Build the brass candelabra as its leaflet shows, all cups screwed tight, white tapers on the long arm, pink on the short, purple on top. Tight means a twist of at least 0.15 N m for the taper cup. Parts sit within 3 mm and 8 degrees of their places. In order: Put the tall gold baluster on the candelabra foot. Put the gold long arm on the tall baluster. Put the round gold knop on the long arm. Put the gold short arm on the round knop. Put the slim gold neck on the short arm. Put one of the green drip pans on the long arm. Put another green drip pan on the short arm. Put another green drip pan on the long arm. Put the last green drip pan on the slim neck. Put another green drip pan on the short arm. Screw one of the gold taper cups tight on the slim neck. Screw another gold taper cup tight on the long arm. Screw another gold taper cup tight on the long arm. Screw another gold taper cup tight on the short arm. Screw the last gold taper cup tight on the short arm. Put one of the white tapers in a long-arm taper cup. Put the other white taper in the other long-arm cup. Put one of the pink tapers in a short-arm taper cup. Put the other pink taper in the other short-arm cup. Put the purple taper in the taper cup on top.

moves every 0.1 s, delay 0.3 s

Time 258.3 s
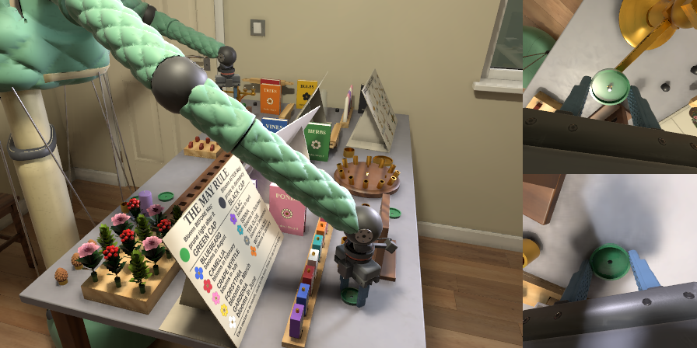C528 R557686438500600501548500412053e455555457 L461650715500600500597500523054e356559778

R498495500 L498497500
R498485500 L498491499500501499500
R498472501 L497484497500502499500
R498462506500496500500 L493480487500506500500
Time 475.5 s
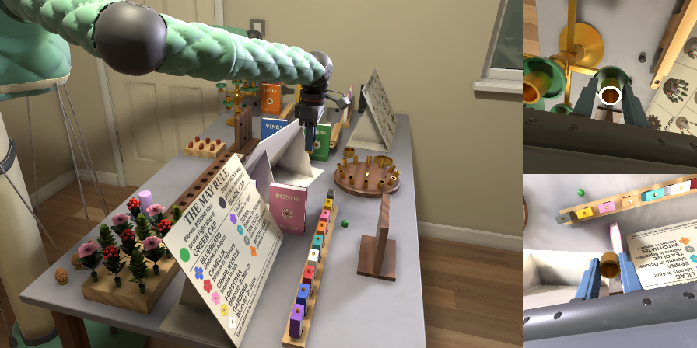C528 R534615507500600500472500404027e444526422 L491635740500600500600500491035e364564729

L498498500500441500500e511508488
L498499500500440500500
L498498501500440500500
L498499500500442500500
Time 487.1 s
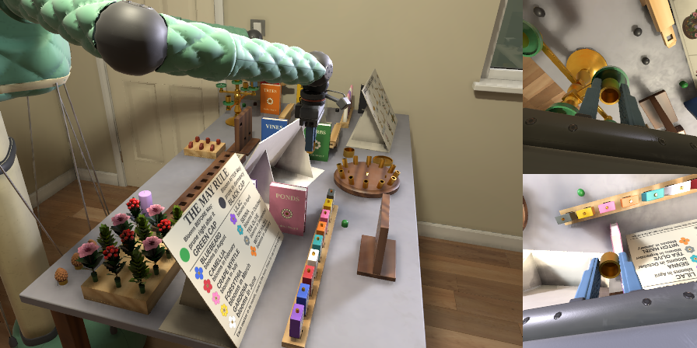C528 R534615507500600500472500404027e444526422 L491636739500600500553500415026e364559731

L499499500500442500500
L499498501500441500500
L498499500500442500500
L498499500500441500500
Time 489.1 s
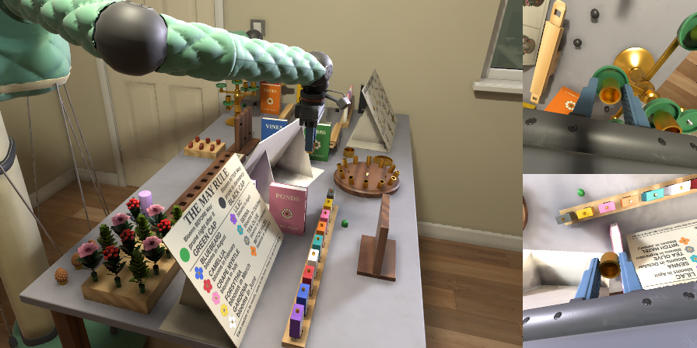C528 R534615507500600500472500404027e444526422 L491636739500600500402500481035e365583716

L498500499501442500500
L498498500500461500500
L498499500500483500500
hold
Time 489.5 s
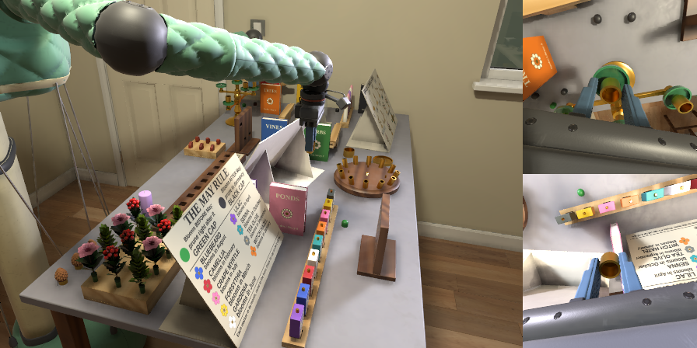C528 R534615507500600500472500404027e444526422 L491636739500600500451500413035e366588710

hold
L498498501500525500482
L498498501500548500500
L499498501500558500500e506481511
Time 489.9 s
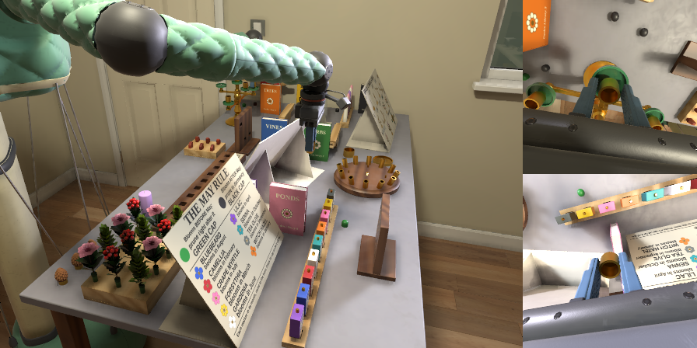C528 R534615507500600500472500404027e444526422 L491636739500600500474500403035e366589709

L499498500500560499500
L499498501500560500500
L499498501500559500500
L499498501500560500500e509482507
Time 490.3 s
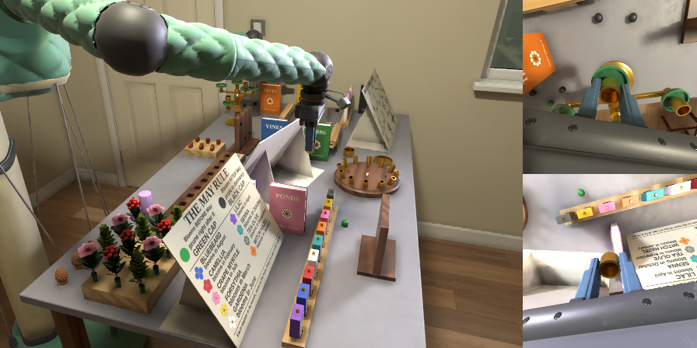C528 R534615507500600500472500404027e444526422 L491636739500600500428500430027e365586713

L499498501500559500500
L499498501500559500500
L499498501500560500500
L499499501500560500500e511484503
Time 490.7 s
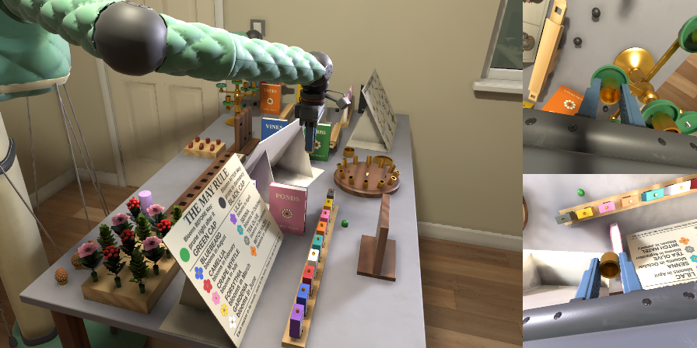C528 R534615507500600500472500404027e444526422 L491636739500600500402500520027e364579720

L499499501500559500500
L499499501500559500500
L499499501500559500500
L499499501500560499500
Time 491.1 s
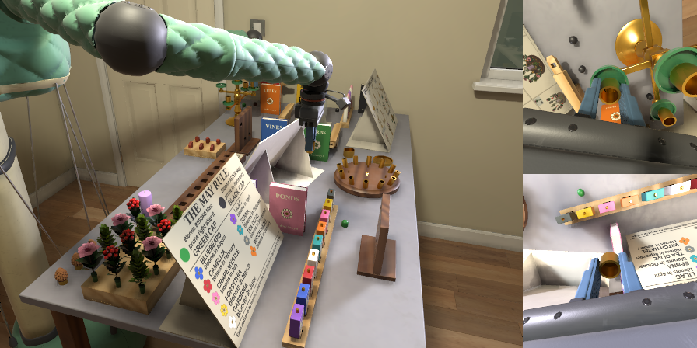C528 R534615507500600500472500404027e444526422 L491636739500600500451500587027e364574724

L499498501500559499500e511487500
L499498501500559499500
L499498501501558500500
L499498501501558500500
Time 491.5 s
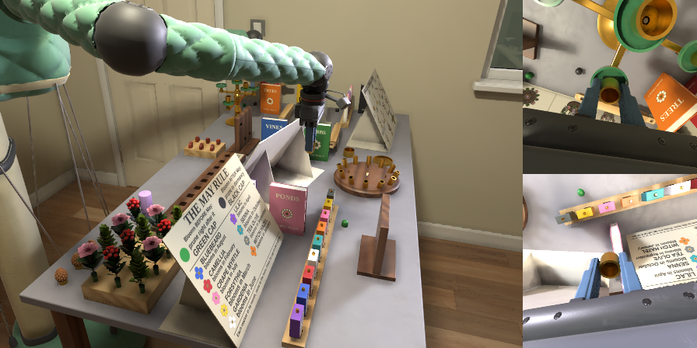C528 R534615507500600500472500404027e444526422 L490636739500600500534500594027e364569726

L499498501500557499500
L499498501500558499500e512490498
L499498501500556499500
L499498501501556500500
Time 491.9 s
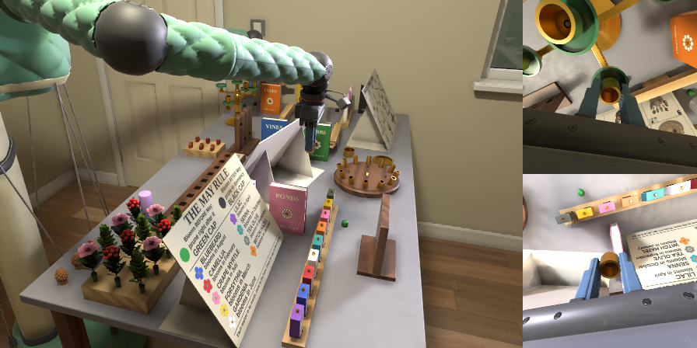C528 R534615507500600500472500404027e444526422 L490636739500600500588500547027e364566728

L499498501501557500500
L499498501500558499500
L499498500500556500500e513492496
L498498500500542500500
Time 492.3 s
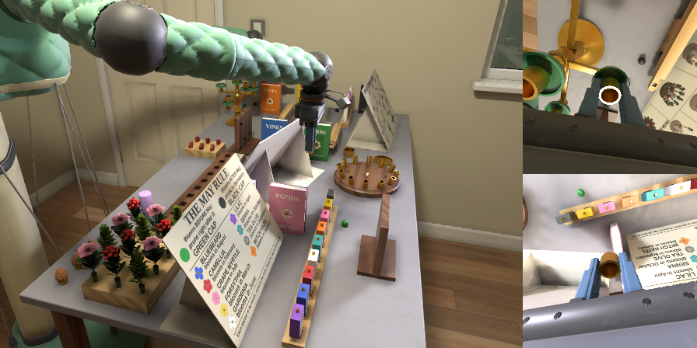C528 R534615507500600500472500404027e444526422 L491636739500600500591500458027e364562730

L498498500500489500500
hold
hold
hold
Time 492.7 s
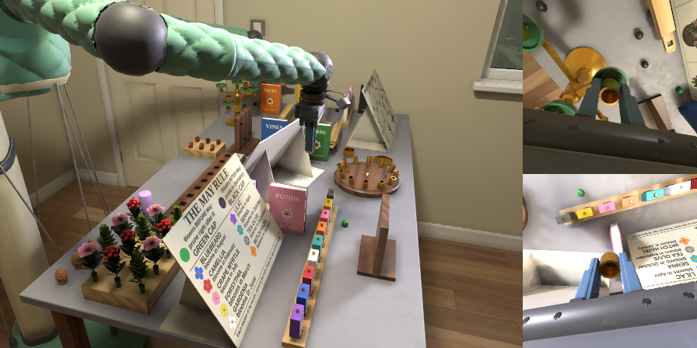C528 R534615507500600500472500404027e444526422 L491636739500600500548500412027e364559731

hold
L498498500500499500514
L498498500500499500510
hold
hold
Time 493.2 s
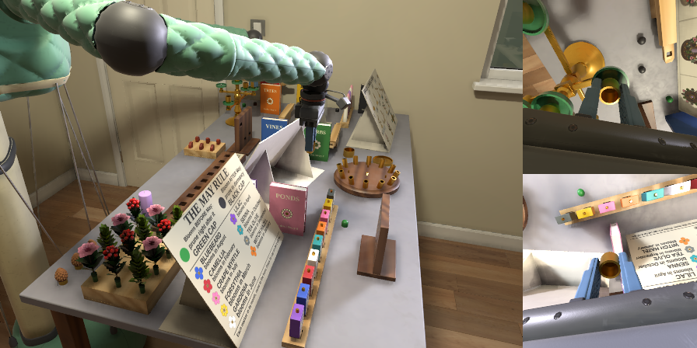C528 R534615507500600500472500404027e444526421 L491636739500600500567500426026e364560731

L498497501
L497490500
L493482498500499499500
L483477491500497499500
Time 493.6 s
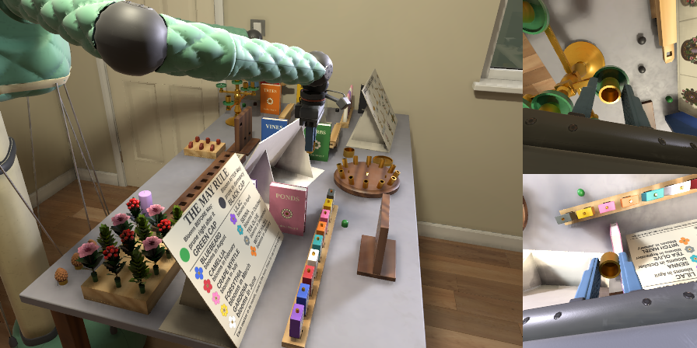C528 R534615507500600500472500404027e444526421 L491636739500600500567500426036e364560731

L471477483500494500500
L459479475499492500500
L450483469499490500500
L445488467499488501500
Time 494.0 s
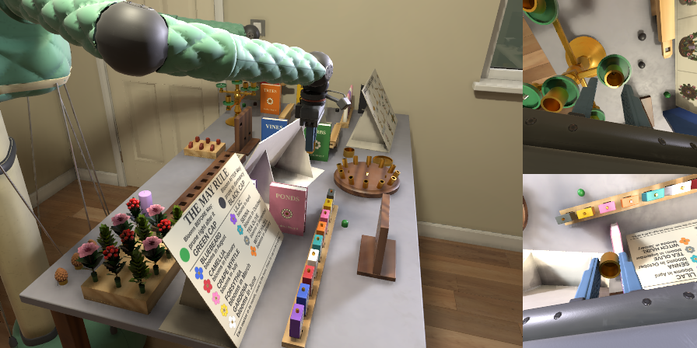C528 R535615507500600500472500404027e444526421 L485628736501600501570500429036e356559736

L443492464499486501500
L444493464499486501500
L444494464499485500500e465501509
L442494465499485500500
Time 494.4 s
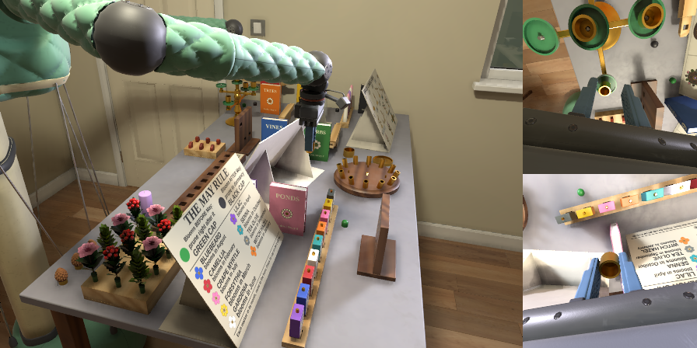C528 R534614507500600500472500404027e444526422 L463622722501600500581500442036e337560744

L444494467499485501500
L446494465499485501500
L447493464499485501500
L446494463499486501500
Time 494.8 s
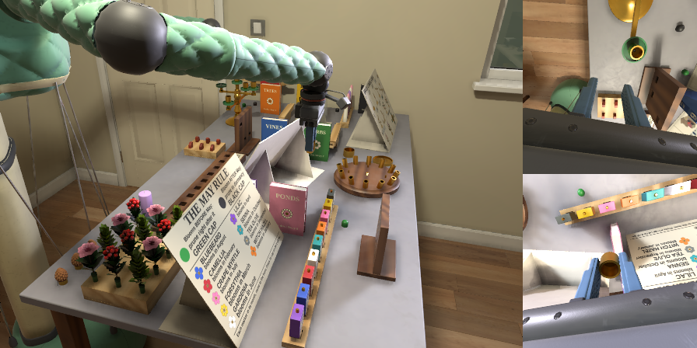C528 R534615507500600500472500404027e444526422 L443620709501600501591499458036e323559748

L447494465499487501500
L449495468499488500500
L450495470499489500500
L457496474499492501500
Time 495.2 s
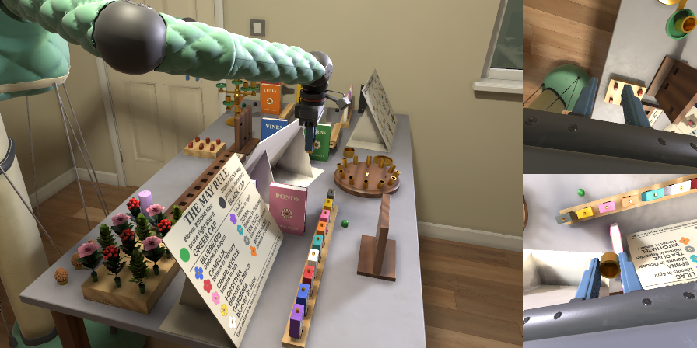C528 R534615507500600500472500404027e444526422 L421618695501600500597499477036e309558750

L466498480500494501500
L475499486500496501500
L483499490
L492499495499499500500
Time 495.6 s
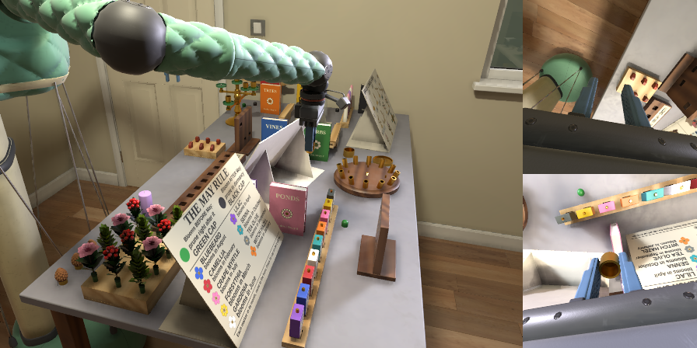C528 R534614507500600500472500404027e444526422 L401616682501600500600499492036e296556752

hold
hold
L498499501
B502501501
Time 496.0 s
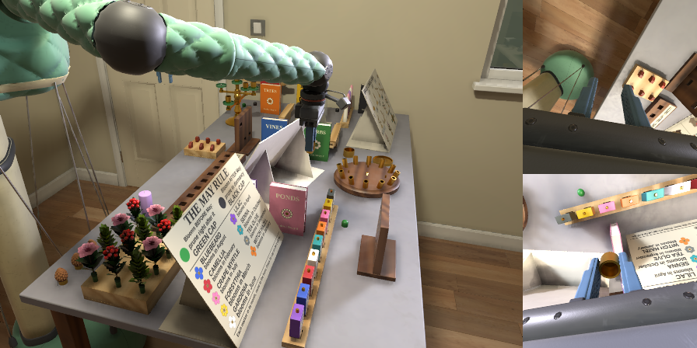C528 R534615507500600500472500404027e444526422 L397616679501600500600499494036e293556752

B504503502
B507504503
B510506504
B513508506
B516510507
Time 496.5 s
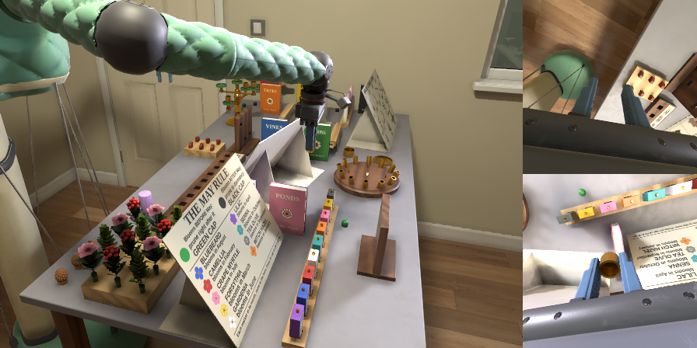C528 R535615508500600500472501404027e445526424 L397616680501600500600499494036e293556752

B519512508
B521513509
B524515510
B526517511
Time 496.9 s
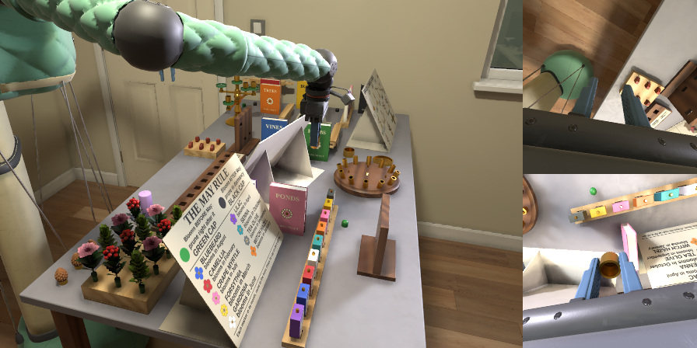C528 R540615519500600500474500404027e453526434 L399616688500600500600499496036e294556759

B528518512
B530519514
B533520515
B535521515
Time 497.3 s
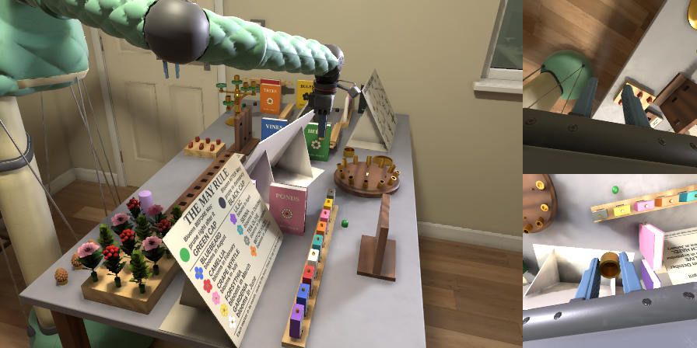C528 R548615536500600500477500403027e464526449 L402616701501600500600499499036e294556769

B536522515
B536523516
B538524517
B539525517
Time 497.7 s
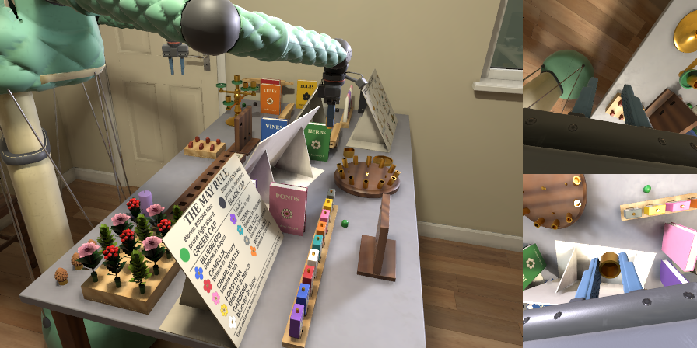C528 R558615560500600500481500402027e478526470 L405616718501600500600499504036e295556782

B539525517
B539525517
B540526518
B540526518
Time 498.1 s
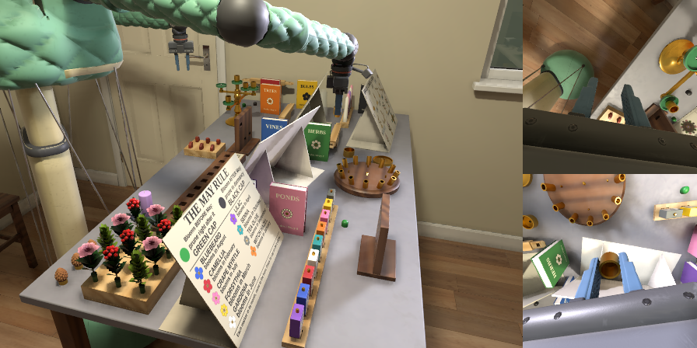C528 R568615587500600500485500401027e493526493 L408616738501600500600499508036e294556797

B540525517
B539524517
B538525517
B537524516
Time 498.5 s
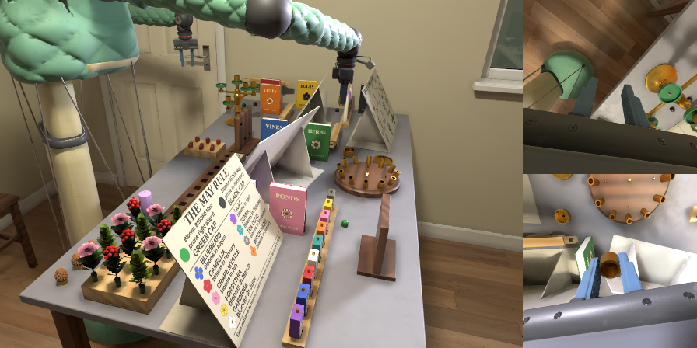C528 R576615614500600500490500401027e503526514 L409616757501600500599499513036e293556809

B537523516
B535522516
B533521515
B532520514
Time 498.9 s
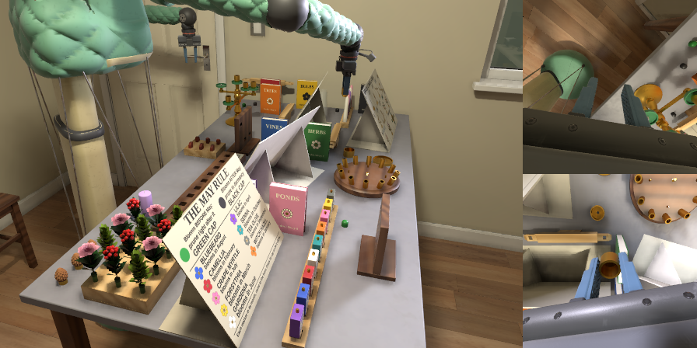C528 R583615642500600500495500400027e516526539 L410616778501600500598499518036e292556824

B530519513
B527517512
B525515511
B523514510
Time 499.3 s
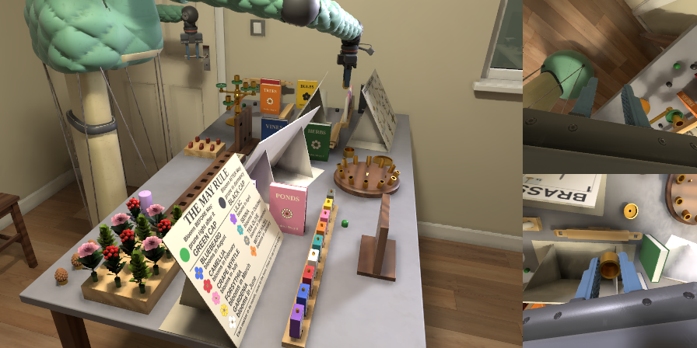C528 R590615671500600500500500400027e528526567 L410616798501600500597499522036e289556840

B521513509
B517511507
B515510506
B512508505
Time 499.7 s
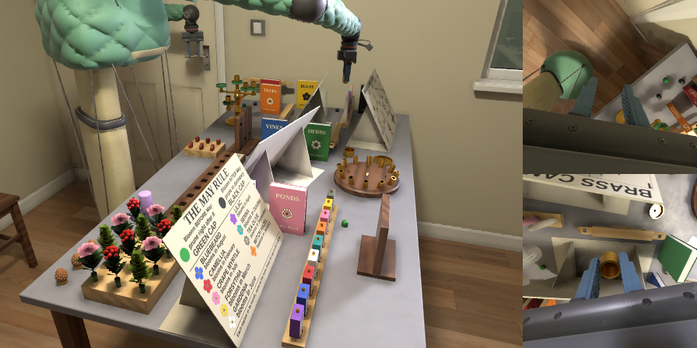C528 R593615690500600500503500400027e534526583 L409616811501600500597499525036e287556849

B509506504
B506504503
hold
hold
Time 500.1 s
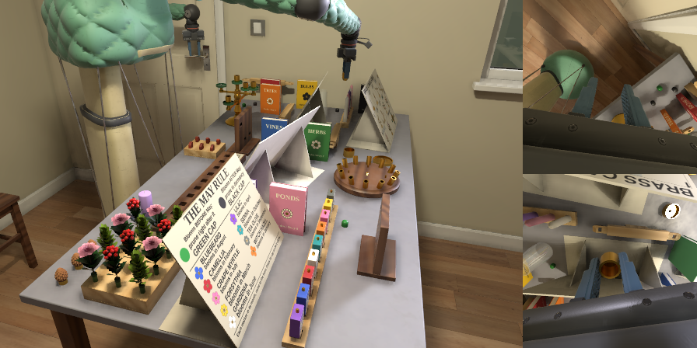C528 R594615701500600500504500400027e537526592 L408616819501600500596499527036e286556854

hold
hold
hold
hold
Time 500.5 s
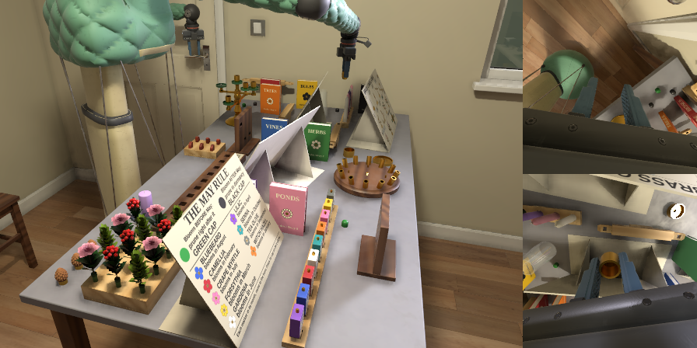C528 R594614703500600500505500400027e537526593 L408616820501600500596499527036e286556854

hold
hold
hold
hold
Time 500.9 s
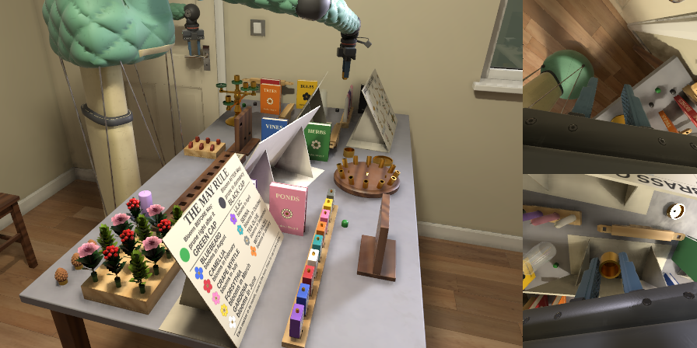C528 R594615703500600500505500400027e537526593 L408616820501600500596500527036e286556854

R498498500e504499509
Re505493510
Re506489511
Re506488511
